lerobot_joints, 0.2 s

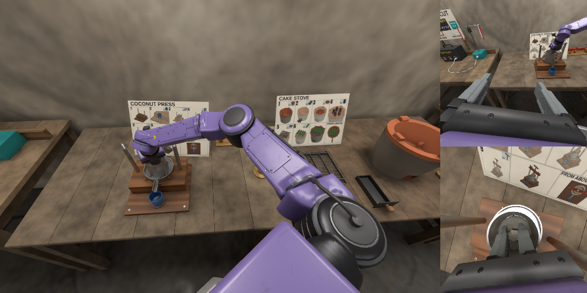R joints 92 17 62 65 65 64 47, 677 -123 155, 38 -6 -92, -16 -99 0, 22. L joints 143 4 -72 137 -136 133 138, 346 428 397, 85 -42 -32, -51 -81 -29, 94. Torso joints 781. Base. Head -38 47. Camera 113 -49 776, 53 -42 -74, -62 -79 0
{"right_j1.pos": 92.4, "right_j2.pos": 16.8, "right_j3.pos": 61.7, "right_j4.pos": 64.7, "right_j5.pos": 65.0, "right_j6.pos": 63.8, "right_j7.pos": 47.3, "right_grip.pos": 23, "left_j1.pos": 143.2, "left_j2.pos": 3.7, "left_j3.pos": -71.8, "left_j4.pos": 136.7, "left_j5.pos": -136.4, "left_j6.pos": 133.4, "left_j7.pos": 137.9, "left_grip.pos": 100, "t1.pos": 781.0, "forward.pos": 0.0, "left.pos": 0.0, "turn_left.pos": 0.0, "pan.pos": -38.1, "tilt.pos": 47.4}

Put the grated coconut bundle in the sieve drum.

{"right_j1.pos": 92.2, "right_j2.pos": 16.6, "right_j3.pos": 61.7, "right_j4.pos": 64.4, "right_j5.pos": 65.0, "right_j6.pos": 63.7, "right_j7.pos": 47.3, "right_grip.pos": 0, "left_j1.pos": 143.2, "left_j2.pos": 3.7, "left_j3.pos": -71.8, "left_j4.pos": 136.6, "left_j5.pos": -136.4, "left_j6.pos": 133.4, "left_j7.pos": 137.9, "left_grip.pos": 100, "t1.pos": 781.0, "forward.pos": 0.0, "left.pos": 0.0, "turn_left.pos": 0.0, "pan.pos": -38.0, "tilt.pos": 47.4}
